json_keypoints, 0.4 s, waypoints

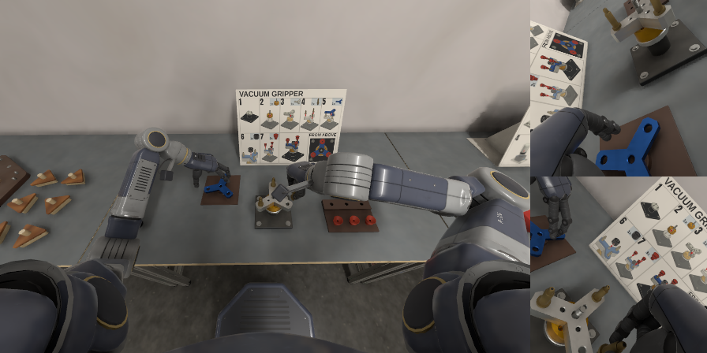R 384 -83 161, 0 -1 -100, 95 30 0, 1, tips 16 36 124, 16 57 125, 7 45 62, -10 43 56, -22 42 51. L 495 196 60, 0 0 -100, -26 97 0, 96, tips 15 10 124, 23 -103 125, 6 -103 126, -10 -40 66, -22 -39 60. Base. Head 0 52. Camera 109 1 590, 61 0 -79, 0 -100 0
{"right": {"points": [383.8, -81.8, 280.7, 374.2, -86.4, 160.8, 393.9, -80.2, 160.7], "thumb": [15.8, 35.7, 123.9], "index": [16.2, 57.4, 125.2], "middle": [6.6, 45.3, 62.4], "ring": [-10.0, 43.3, 55.6], "little": [-21.8, 41.8, 50.8]}, "left": {"points": [495.8, 195.9, 180.1, 480.2, 252.2, 60.3, 510.7, 140.2, 59.9], "thumb": [15.2, 9.6, 123.5], "index": [23.4, -103.1, 125.2], "middle": [6.2, -103.5, 125.7], "ring": [-10.0, -40.0, 66.0], "little": [-21.5, -38.9, 59.5]}, "base": [0.0, 0.0, 0.000], "head": [0.000, 0.908]}

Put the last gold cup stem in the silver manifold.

{"right": {"points": [380.1, -66.9, 270.9, 370.7, -69.8, 150.9, 389.8, -63.9, 150.9], "thumb": [16.2, 47.0, 120.1], "index": [17.6, 46.7, 121.1], "middle": [6.6, 45.3, 62.2], "ring": [-10.2, 43.6, 55.4], "little": [-21.0, 40.9, 51.4]}, "left": {"points": [495.4, 195.4, 180.7, 479.9, 251.7, 60.8, 510.3, 139.8, 60.5], "thumb": [15.3, 9.2, 124.0], "index": [23.2, -102.1, 125.4], "middle": [6.7, -104.1, 125.6], "ring": [-10.1, -40.2, 64.9], "little": [-21.4, -39.0, 59.7]}, "base": [0.0, 0.4, 0.000]}
